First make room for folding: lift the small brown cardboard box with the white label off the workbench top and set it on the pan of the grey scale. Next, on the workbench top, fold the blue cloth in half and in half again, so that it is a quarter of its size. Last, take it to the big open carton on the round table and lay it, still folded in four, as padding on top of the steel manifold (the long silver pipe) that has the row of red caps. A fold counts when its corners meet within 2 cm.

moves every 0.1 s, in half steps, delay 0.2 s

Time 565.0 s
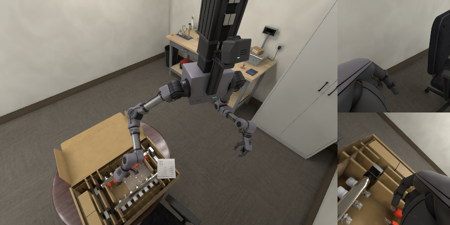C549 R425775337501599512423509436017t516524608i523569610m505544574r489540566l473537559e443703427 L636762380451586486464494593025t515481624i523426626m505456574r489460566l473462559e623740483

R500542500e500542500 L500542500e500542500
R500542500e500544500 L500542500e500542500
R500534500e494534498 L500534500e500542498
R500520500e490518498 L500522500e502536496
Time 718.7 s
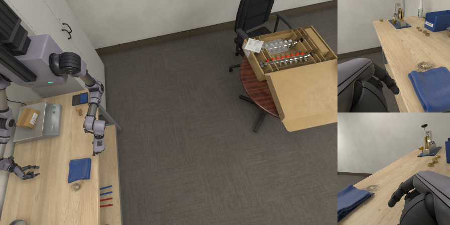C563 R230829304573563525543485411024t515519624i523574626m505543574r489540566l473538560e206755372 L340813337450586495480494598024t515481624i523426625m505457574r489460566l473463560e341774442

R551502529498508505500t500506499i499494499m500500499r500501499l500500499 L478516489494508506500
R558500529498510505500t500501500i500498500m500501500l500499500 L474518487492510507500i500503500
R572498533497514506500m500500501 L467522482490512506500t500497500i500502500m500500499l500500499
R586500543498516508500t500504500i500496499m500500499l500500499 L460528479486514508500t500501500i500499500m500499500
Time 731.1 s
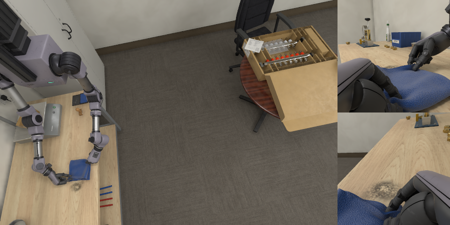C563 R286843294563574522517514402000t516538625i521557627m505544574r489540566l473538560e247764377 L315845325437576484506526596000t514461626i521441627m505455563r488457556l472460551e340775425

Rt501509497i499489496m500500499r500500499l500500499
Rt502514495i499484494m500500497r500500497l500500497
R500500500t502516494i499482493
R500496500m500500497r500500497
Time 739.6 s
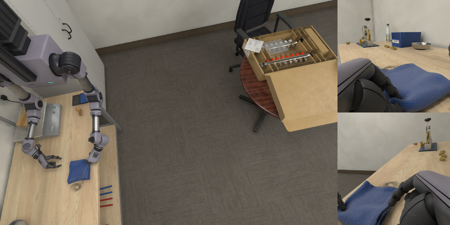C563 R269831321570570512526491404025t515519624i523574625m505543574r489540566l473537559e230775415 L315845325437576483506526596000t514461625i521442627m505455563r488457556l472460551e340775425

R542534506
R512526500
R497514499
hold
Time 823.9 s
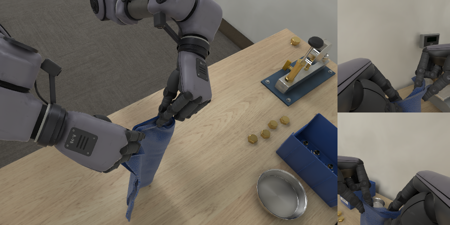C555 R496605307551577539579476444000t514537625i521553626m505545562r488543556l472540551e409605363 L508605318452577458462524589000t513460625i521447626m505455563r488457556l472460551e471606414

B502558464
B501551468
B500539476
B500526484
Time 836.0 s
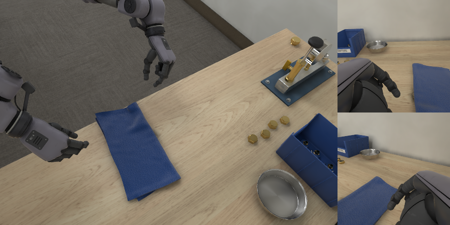C555 R455657329538584539575496434015t515525624i522567625m505544574r489540566l473538560e361619385 L501656389471584454418503557015t515475625i522432626m505456575r489460566l473462559e425619465

B501424578
B501423579
B501423580
B502421582
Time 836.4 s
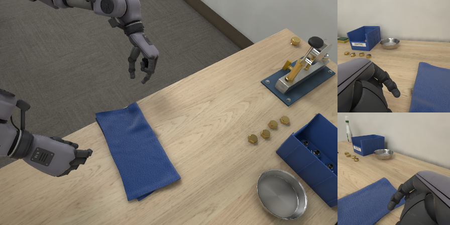C555 R458657322529584546588496452015t515525624i522567625m505544574r489540566l473538560e355619356 L490656390482584448408503538015t515475625i522432626m505456575r489460566l473462559e399619449

B502421582
B501422581
B501422581
B501422581
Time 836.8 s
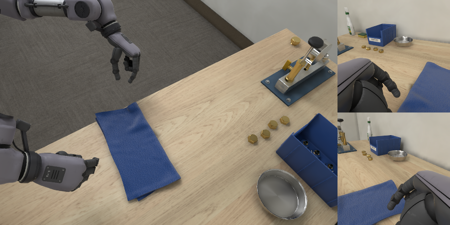C555 R463657315518584551596496474015t515525624i522567625m505544574r489540566l473538560e355619325 L478656389494584445401503516015t515475625i522432626m505456575r489460566l473462559e376619425

B501423580
B501426577
L502500502502498500500 B501427575
B500430572
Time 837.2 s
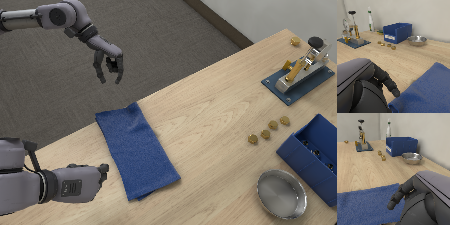C555 R469657310506584554600496496015t515525624i522567625m505544574r489540566l473538560e362619295 L468656385507584445400503493015t515475625i522432626m505456575r489460566l473462559e360619398

B500435568
B500438564
B500441561
B500445557
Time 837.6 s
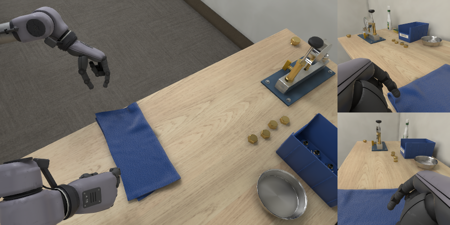C555 R475657307494584554598496517015t515525624i522567625m505544574r489540566l473538560e374619270 L459656380518584449404504472015t515475625i522432626m505456575r489460566l473462559e351619369

B499449553
L500500500 B499453548
B499459542
B499464538
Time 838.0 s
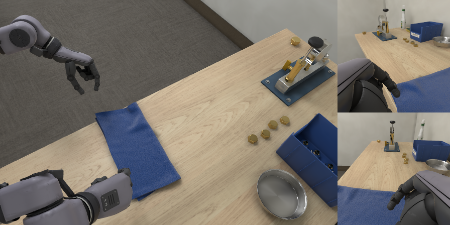C555 R481657305485584552594496533015t515525624i522567625m505544574r489540566l473538560e387619252 L453656375526584453410504456015t515475625i522432626m505456575r489460566l473462559e348619346

B499469532
B499474527
B499480521
B500486515
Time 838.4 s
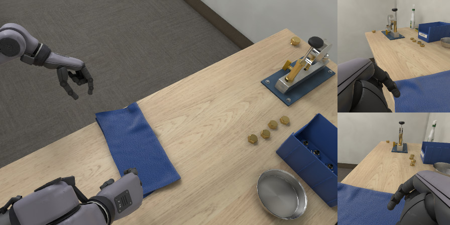C555 R485657305480584551590496543015t515525624i522567625m505544574r489540566l473538560e397619241 L449656371532584456415504447015t515475625i522432626m505456575r489460566l473462559e348619330

B500492509
hold
hold
R497520508 L515518491496502502500
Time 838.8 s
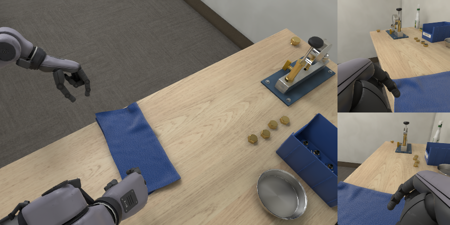C555 R487657305477584550588496547015t515525624i522567625m505544574r489540566l473538560e402619237 L448656369534584457418504443015t515475625i522432626m505456575r489460566l473462559e349619324

R497540514 L535536481492506503500t500501500i500499500
R497550518500502500500 L544544477490508503500
R498550520 L542544477490508503500
R497550518500502502500 L540544477490506503500
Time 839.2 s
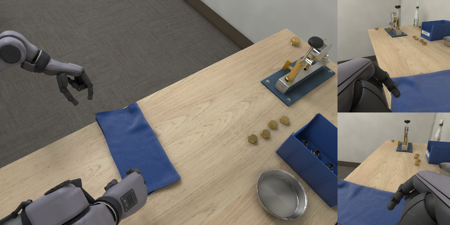C555 R486660306477584549588496547015t515525624i522567625m505544574r489540566l473538560e402619238 L451660367532583455417501444016t515475625i522432626m505456575r489460566l473462559e352619324

R497550516 L540546475490506503500
R497552512 L537550479492506503500
R497552510502502500500 L531554484494504502500
R498552506 L519558490496502502500
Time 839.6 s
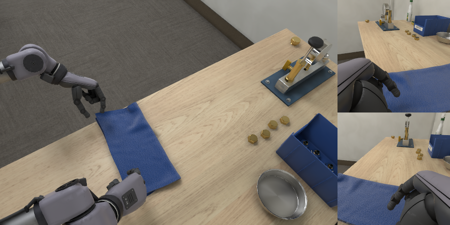C555 R486671310477583550589497546015t515525624i522567625m505544574r489540566l473538560e403619241 L459669362528580447414496449017t515476625i522431626m505456575r489460566l473462559e361618326

R500552502 L508560493
R500540500 L500546498
R500526498 L498528500
R500516500 L500516502
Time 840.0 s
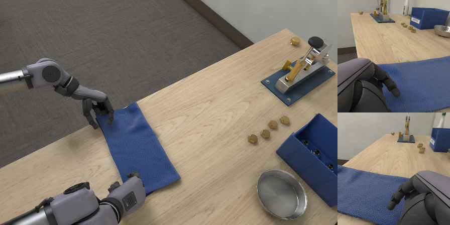C555 R486682311477583551589497546015t515525624i522567625m505544574r489540566l473538560e405619243 L463681359525579444413493451017t515476625i522431626m505456575r489460566l473462559e368616329

R500510500 L500512502
R500508500 L500508500
L500506500
R500502500
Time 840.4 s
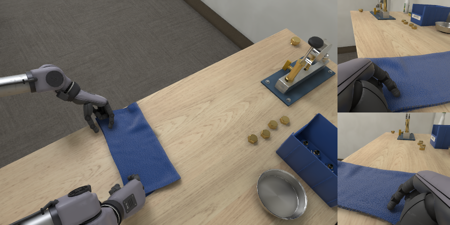C555 R486686311477583551589496546015t515525624i522567625m505544574r489540566l473538560e407618243 L463685359525579444413493451017t515476625i522431626m505456575r489460566l473462559e369616331

hold
hold
R502504500500500498500t500503500i500497500 L502500500t500496500i500503500
R504504500500500496500t500504499 Lt500494499i499505499m500500499
R504504500500500496500t500508498i500493498m500500498r500501498l500500498 L504500500t500498500i500501500m500500499
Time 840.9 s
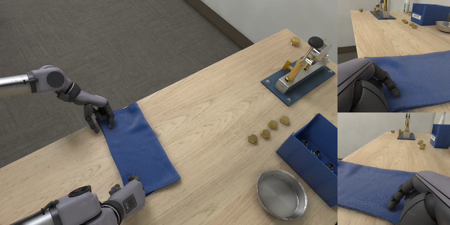C555 R486686311477583551589496546015t515525624i522567625m505544574r489540566l473538560e407618243 L463686359525579444413493451017t515476625i522432626m505456575r489460566l473462559e369616331

R502504500502500496500t499513497i499490497m500500497r500500497 Lt500498500i500502500
Rm500500497r500500497l500500497 L502500500500502500500t500501500i500500501m500500501
Rt500505499i500496499m500500497r500500497 Lm500500501
Rt500498501i500501501m500500497r500500497l500500498
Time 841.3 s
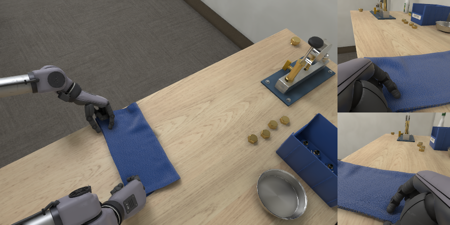C555 R487687311480583551589494546002t516535622i522559623m505544572r489540563l473538558e407618243 L464686359525579444413493451011t515472624i522435626m505456574r489460566l473462559e370616331

R500500500t499496502i500503502m500500497r500500497l500500498
R500500500498500502500t499497501m500500497r500501498 Lt500499500i500503499
R502498504493500513500t499500500i500499500l500501498 L502502502498498502500t500495500i499507499
R504496506486500523500t500503500i500496499 L504502504496498506500
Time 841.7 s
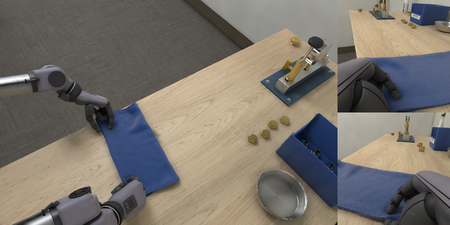C555 R487686311480583551589494545000t516536623i522559624m505544568r489540560l473538555e407618243 L464686359525579444413493451012t515472624i522435626m505456575r489460566l473462559e370616331

R509494507480500530500t500502500i500497499m500500499r500501499 L506500504497500508500t500496500
R509494507478500532500t500501500i500499500 L506500504497500508500t500496500i500505500
R508496505484500523500t500501500i500499500 L504500504497500508500t500496500
R508498503489500513500t500502500i500498500 L506500504497500508500t500496500i500504500
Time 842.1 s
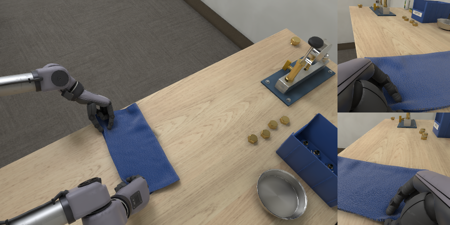C555 R487686312466584543588513545000t515537623i521557624m505544566r488542559l473539554e411618246 L465686360522579442414488451004t515468624i521442625m505456575r489460566l473462559e372615332

R504500502l500501499 L504500502497500508500t500495500i500505500
R502500502500498500500t500503499i500497499m500501499 L504502502498500506500t500495500i500505500
R500502502502498498500t500503499i500497499r500500499 L504502502498500504500t500495500i500505500
R500502500504500496500t500503499m500500499l500500499 Lt500493499i499506498
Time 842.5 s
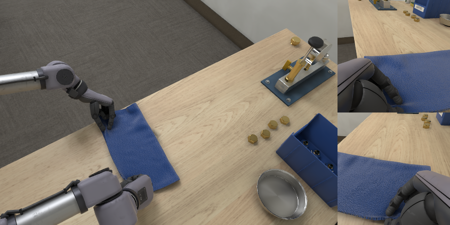C555 R488685312459583537587523544000t515538623i521555624m505544566r488542558l472539553e417616250 L466686360518578441415482451000t515464625i521446626m505456575r489460566l473462559e375614334

Rm500500499 Lt500492499i499506498
Ri500497499r500501499 Lt501492498
Rt501504499m500500499 Lt501487496i499509496m500500498r500500499l500500499
Rm500500499l500501499 Lt502482494i499514494m500500497r500500497l500500497
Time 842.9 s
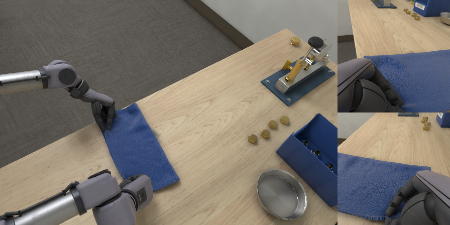C555 R488686312460583539587521545000t515539623i521554624m505544565r488542557l472540552e416617250 L466686360517578440415481451000t514464626i521449626m505456575r489460566l473462559e376613335

Ri500497499r500500499 Li499514494m500500497
Rt500504499m500501499 Lt502481494i499514494m500500497r500500497
L498500500m500500497r500500498l500500498
R500496502502500496500t500501500i500499500m500500501r500499502l500499501 L496496500502500498500t502486496i499506498m500500499r500500499l500500499
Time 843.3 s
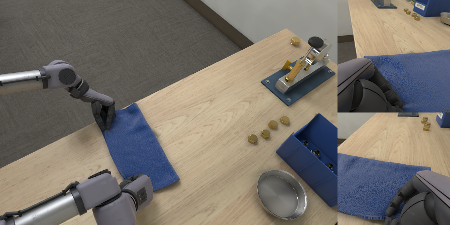C555 R488686313460583539587521545000t516539623i521554624m505545564r488543556l472540551e416617250 L466686360517578440415481451000t514465626i520452625m505456572r489460563l473462557e376613335

R500492502504500494500t500493501i501507501m500498506r500499505l500499504 L494494500504500496500t502499498i501491501m500500502r500500502l500500502
R496490500505500492500t500487501i501512501m500500508r500500507l501497506 L492492499504500494500t503509499i502479503m500500504r500500504l500500504
R494490498505500492500t500487501i501512501m500500506r500498508l501498506 L494490496t502515500i502477502m500500504r500500504
R494492498505500492500m500500506r500499505l500499504 L494490496502500496500i502482500
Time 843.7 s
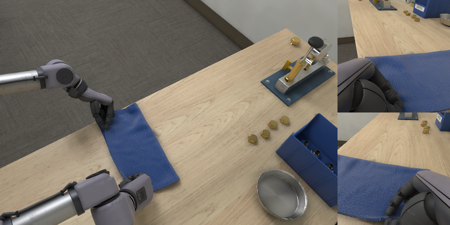C555 R489685313463584540588518545000t515536624i521558624m505544567r488542559l472539554e415617249 L465685361518579441414483451000t514461624i521451625m505456571r489460563l473462557e375614334

R494494496505500492500i500503501r500499503l500500503 L496492496502500496500t500505500i501494499
R494496494505500492500 L496494496502500494500t500501500i500500499
R494498496508500493500 L496496496502500494500i500502500
R494500496507500491500 L494500498504500494500
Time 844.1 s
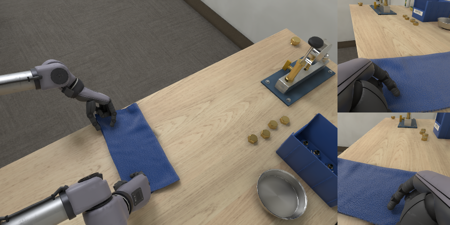C555 R487683312468584543588510545015t515526624i522568626m505544574r489540566l473538559e411618247 L464683360521579442414487451016t515475625i523430625m505456574r489460566l473462559e372615332

R494502496507500489500 L494500498504500494500
R494502498507500489500
R496502498507500491500 L498500498500500498500
hold
